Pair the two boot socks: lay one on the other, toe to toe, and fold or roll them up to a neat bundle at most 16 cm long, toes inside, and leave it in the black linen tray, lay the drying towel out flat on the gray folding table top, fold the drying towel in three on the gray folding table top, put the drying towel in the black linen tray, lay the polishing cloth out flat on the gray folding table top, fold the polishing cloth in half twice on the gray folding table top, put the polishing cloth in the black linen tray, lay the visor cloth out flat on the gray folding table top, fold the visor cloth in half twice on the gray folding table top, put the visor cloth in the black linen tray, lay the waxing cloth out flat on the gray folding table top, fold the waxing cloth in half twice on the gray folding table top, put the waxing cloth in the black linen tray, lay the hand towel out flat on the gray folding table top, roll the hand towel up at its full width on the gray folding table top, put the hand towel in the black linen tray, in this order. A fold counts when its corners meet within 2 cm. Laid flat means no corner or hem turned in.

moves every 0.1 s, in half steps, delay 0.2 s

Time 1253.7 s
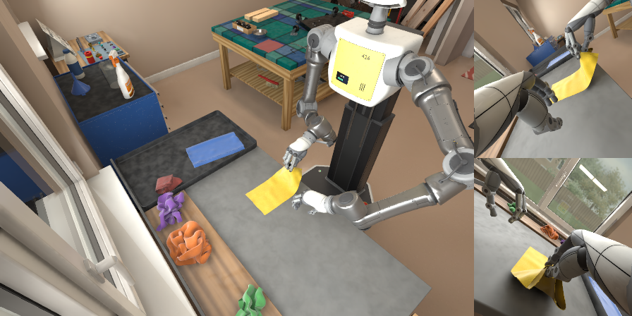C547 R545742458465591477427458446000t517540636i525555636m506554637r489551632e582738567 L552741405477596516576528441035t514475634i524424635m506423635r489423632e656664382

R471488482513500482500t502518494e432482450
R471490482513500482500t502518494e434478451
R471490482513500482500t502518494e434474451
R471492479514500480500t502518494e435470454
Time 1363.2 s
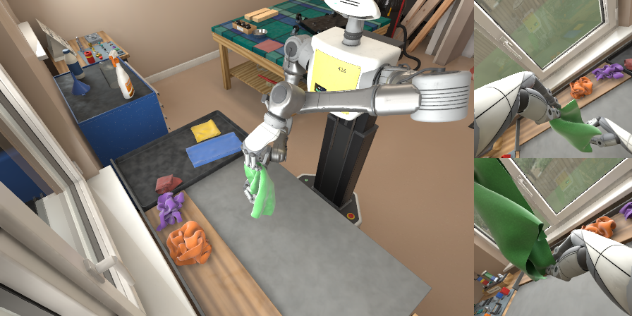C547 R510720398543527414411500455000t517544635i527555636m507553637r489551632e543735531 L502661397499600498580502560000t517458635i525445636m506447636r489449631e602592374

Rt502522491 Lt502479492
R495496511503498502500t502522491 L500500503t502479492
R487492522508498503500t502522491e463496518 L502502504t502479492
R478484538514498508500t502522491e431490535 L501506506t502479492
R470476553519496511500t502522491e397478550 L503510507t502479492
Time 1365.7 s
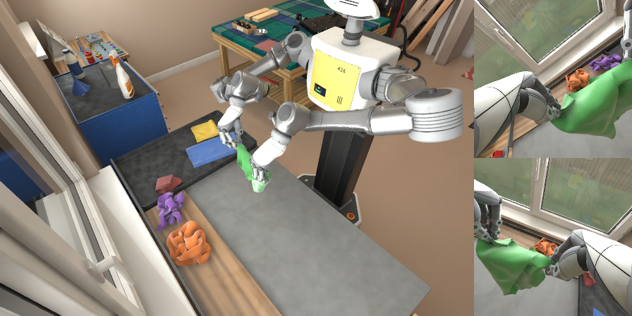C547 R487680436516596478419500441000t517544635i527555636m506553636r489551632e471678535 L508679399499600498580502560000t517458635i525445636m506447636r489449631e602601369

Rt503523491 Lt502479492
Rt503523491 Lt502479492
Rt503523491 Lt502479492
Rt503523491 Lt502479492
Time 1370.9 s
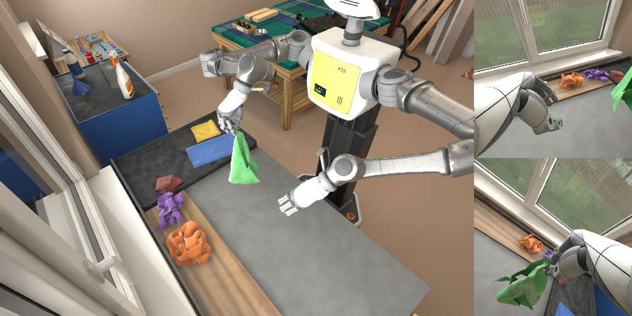C547 R486664437499600502419501441000t517544635i527555636m506552636r489551632e465641527 L530695382471588537580501560035t514475634i525424635m506424635r489423631e647622362

Rt503523491 L503538502518498513500
Rt503523491 L503526502512498511500
Rt503523491 L502512504507500507500
Rt503523491
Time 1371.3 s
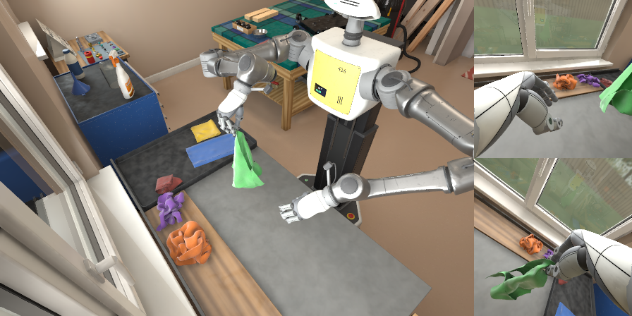C547 R486664437499600502419501441000t517544635i527555636m506552636r489551632e465641527 L531704383462578550580500560035t514475634i525424635m506424635r489423631e652635362

Rt503523491
Rt503523491
Rt503523491
Rt503523491
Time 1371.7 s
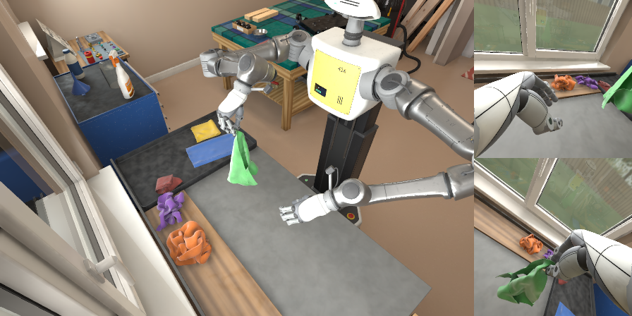C547 R486664437499600502419501441000t517544635i527555636m506552636r489551632e465641527 L531705383460575552580501560035t514475634i525424635m506424635r489423631e653639362

Rt503523491
Rt503523491
Rt503523491 L500498503
Rt503523491
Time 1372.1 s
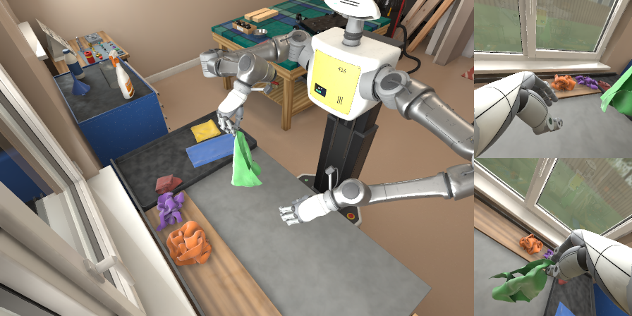C547 R486664437499600502419501441000t517544635i527555636m506552636r489551632e465641527 L531705383459575552580501560035t514475634i525424635m506424635r489423631e653639362

Rt503523491
Rt503523491 L499498504
Rt503523491
Rt503523491
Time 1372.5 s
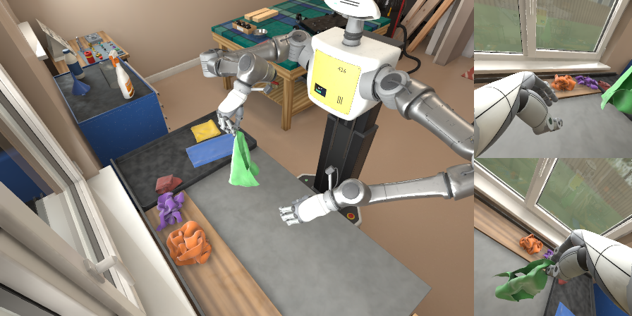C547 R486664437499600502419501441000t517544635i527555636m506552636r489551632e465641527 L531705383459575552580501560035t514475634i525424635m506424635r489423631e653639362

Rt503523491
Rt503523491
Rt503523491
Rt503523491
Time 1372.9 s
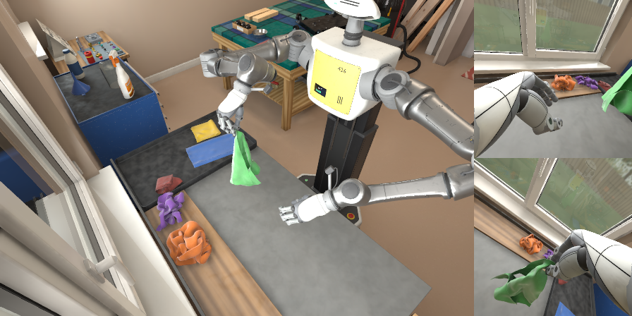C547 R486664437499600502419501441000t517544635i527555636m506552636r489551632e465641527 L531705383459575552580501560035t514475634i525424635m506424635r489423631e653639362

Rt503523491
Rt503523491
Rt503523491
Rt503523491
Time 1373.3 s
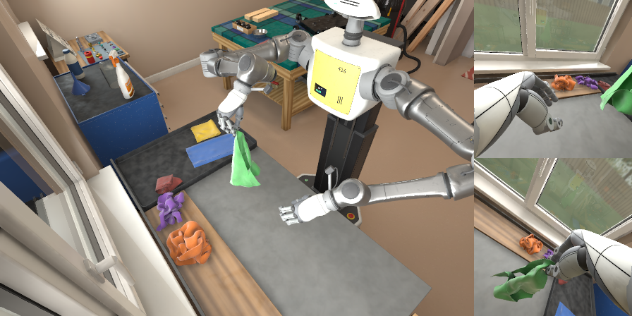C547 R486664437499600502419501441000t517544635i527555636m506552636r489551632e465641527 L531705383459575552580501560035t514475634i525424635m506424635r489423631e653639362

Rt503523491
Rt503523491
Rt503523491
Rt503523491
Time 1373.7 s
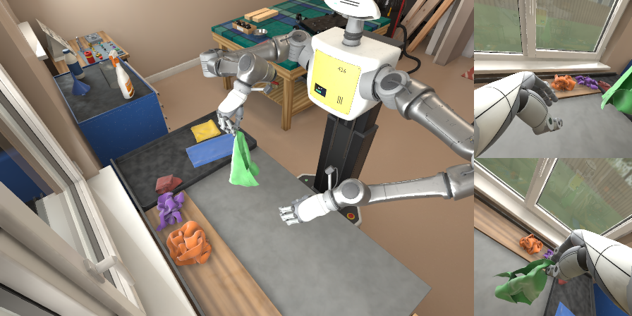C547 R486664437499600502419501441000t517544635i527555636m506552636r489551632e465641527 L531705383459575552580501560035t514475634i525424635m506424635r489423631e653639362

Rt503523491
Rt503523491
Rt503523491
Rt503523491
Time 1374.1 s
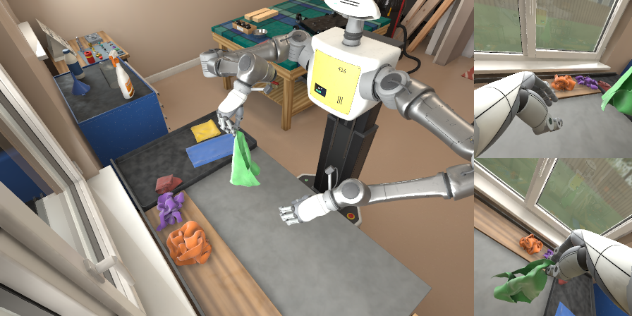C547 R486664437499600502419501441000t517544635i527555636m506552636r489551632e465641527 L531705383459575552580501560035t514475634i525424635m506424635r489423631e653639362

Rt503523491
Rt503523491
Rt503523491
Rt503523491
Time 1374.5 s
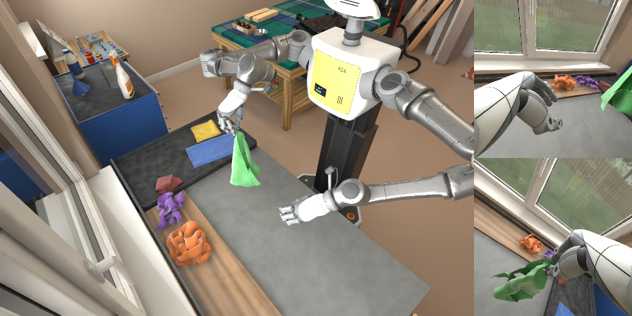C547 R486664437499600502419501441000t517544635i527555636m506552636r489551632e465641527 L531705383459575552580501560035t514475634i525424635m506424635r489423631e653639362

Rt503523491
Rt503523491
Rt503523491
Rt503523491
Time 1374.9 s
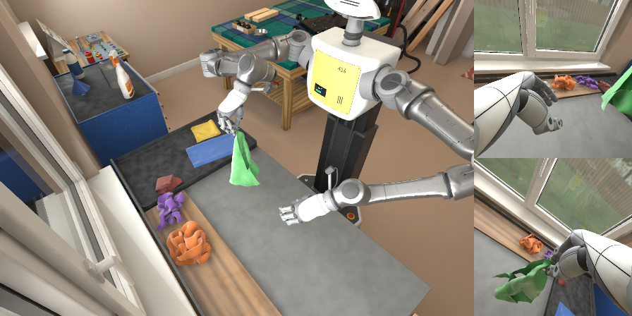C547 R486664437499600502419501441000t517544635i527555636m506552636r489551632e465641527 L531705383459575552580501560035t514475634i525424635m506424635r489423631e653639362

Rt503523491 L497500508500498500500t501497500i500502500m500503500r500503500
Rt503523491 L492502519503494502500t501495500i500504500m500504500r500505500
Rt503523491 L484506533505490503500i500504500e490540498
Rt503523491 L476510549505484506500t500497500i500501500m500501500
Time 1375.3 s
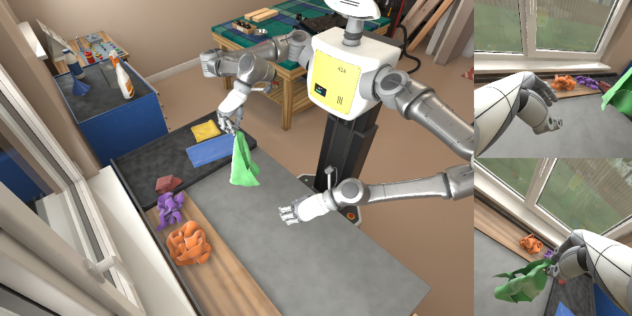C547 R486664437499600502419501441000t517544635i527555636m506552636r489551632e465641527 L530706384459575552579501561033t515474634i525424635m506425635r489424631e653640362

Rt503523491 L469512561506480509500t500501500m500501500
Rt503523491 L467512565508480510500t500499500i500501500e468586504
Rt503523491 L466514566509480511500t501492498i499505499m500503499
Rt503523491 L466514566509478511500t500500501i499500500m501500500
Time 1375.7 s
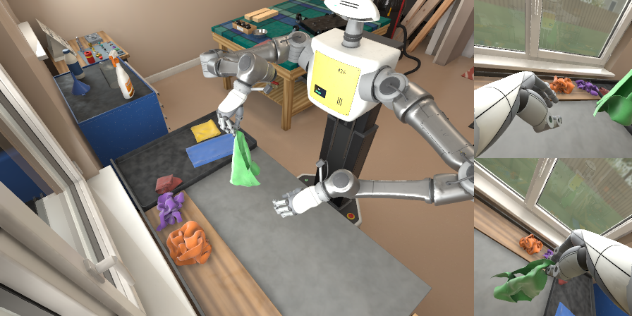C547 R486664437499600502419501441000t517544635i527555636m506552636r489551632e465642527 L525708393449570550571502570027t515471634i525427635m506428635r489428631e650652362

Rt503523491 L467516565509478509500t500502500i500500501e453592518
Rt503523491 L467512565509480509500t499504501
Rt503523491 L466512562509482509500
Rt503523491 L474510550507484507500e454572527
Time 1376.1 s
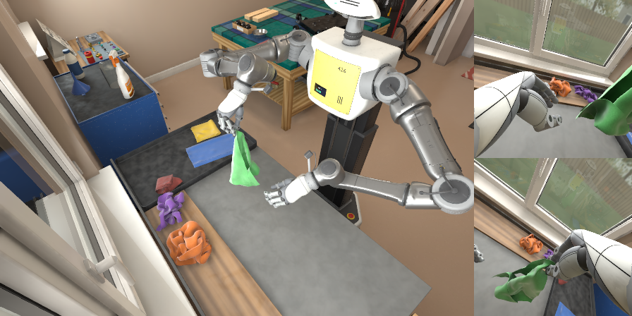C547 R486664437499600502419501441000t517544635i527555636m506552636r489551632e465641527 L517711406437563545559501580025t515470634i525428636m507428635r489428631e642671364

Rt503523491 L483506535504490505500
Rt503523491 L492502519500494503500
Rt503523491
Rt503523491 L502500501500500500500
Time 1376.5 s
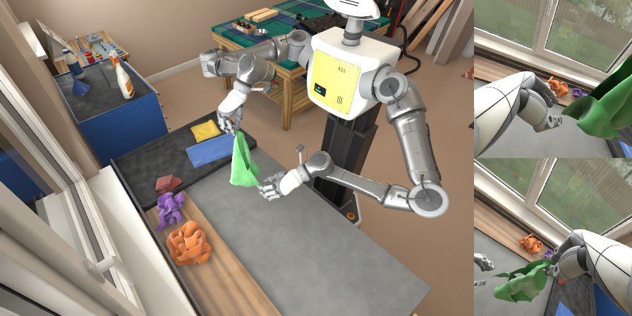C547 R486664437499600502419501441000t517544635i527555636m506552636r489551632e465641527 L512713415430558542551500586026t515470634i525428636m507428635r489428631e634685369

Rt503523491
Rt503523491
Rt503523491 L499498504
Rt503523491 L495500507
Rt503523491 L489502509
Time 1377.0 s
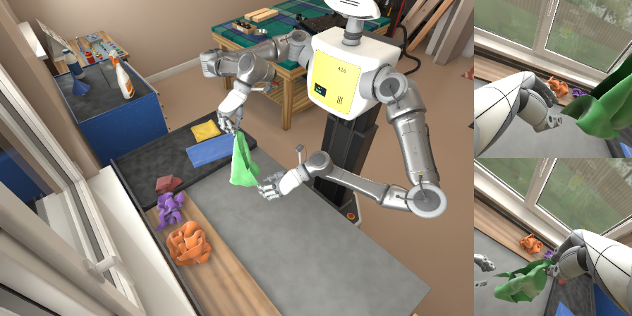C547 R486664437499600502419501441000t517544635i527555636m506552636r489551632e465641527 L511713415430558541551500586026t515470634i525428636m507428635r489428631e633686370

Rt503523491 L484506513
Rt503523491 L481508516
Rt503523491 L481508516
Rt503523491 L482506515e475506504
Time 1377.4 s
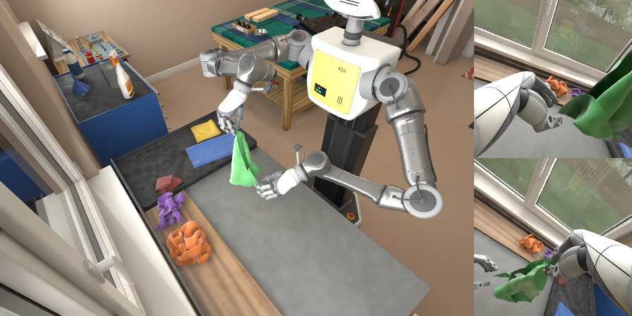C547 R486664437499600502419501441000t517544635i527555636m506552636r489551632e465641527 L509714416430558541551500586026t515470634i525428636m507428635r489428631e630688371

Rt503523491 L486504512
Rt503523491 L491502509
Rt503523491
Rt503523491
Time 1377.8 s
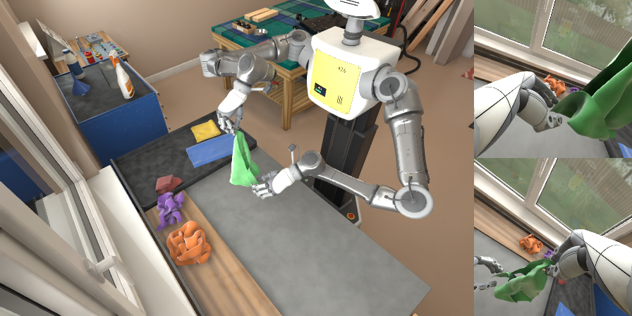C547 R486664437499600502419501441000t517544635i527555636m506552636r489551632e465641527 L505716419430558541551500586026t515470634i525428636m507428635r489428631e626690372

Rt503523491 L500498503
Rt503523491
Rt503523491 Lt500498500i500503499m500501500r500501500
Rt503523491 Lt501495500i500507499m500505500r500505500
Rt503523491 Lt501494500
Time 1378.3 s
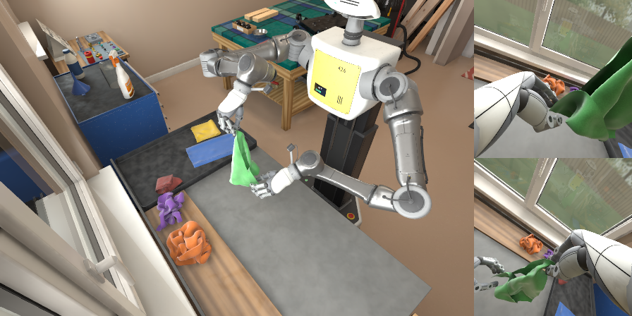C547 R486664437499600502419501441000t517544635i527555636m506552636r489551632e465641527 L505716419430558541551500586026t515470634i525428636m507428635r489428631e625691373

Rt503523491 Lt501495500m500505500r500505500
Rt503523491 Lt501495500i500504500m500505500r500505500
Rt503523491 Lt501496500i500504500m500505500r500505500
Rt503523491 Lt501496500i500504500m500505500r500505500
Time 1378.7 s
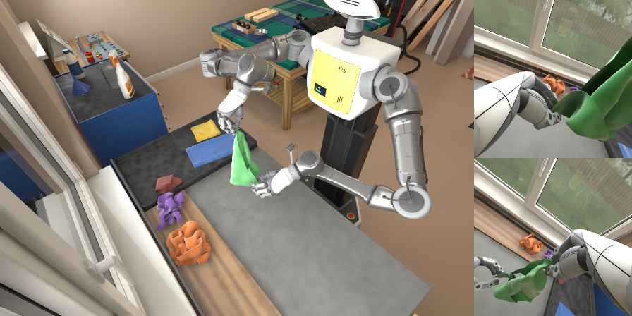C547 R486664437499600502419501441000t517544635i527555636m506552636r489551632e465641527 L505716419430558541551500586013t516464634i525435635m507434635r489434631e625691373

Rt503523491 Lt501496500i500504500m500505500r500505500
Rt503523491 Lt501496500i500504500m500505500r500505500
Rt503523491 Lt501496500i500504500m500506500r500505500
Rt503523491 Lt501496500i500505500m500506500r500505500
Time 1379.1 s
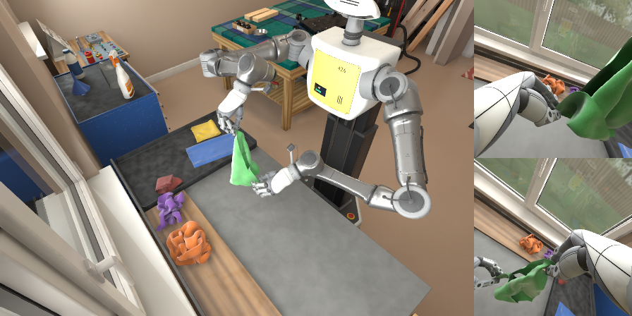C547 R486664437499600502419501441000t517544635i527555636m506552636r489551632e465641527 L505716419430558541551500586003t517459634i525440635m507440636r489440632e625691373

Rt503523491 Lt501495500i500505500m499506500r500506500
Rt503523491 Lt501493499i499506499m499506499
Rt503523491 Lt501494499i499504499m499504499
Rt503523491 Lt502489497i498507498m500505498
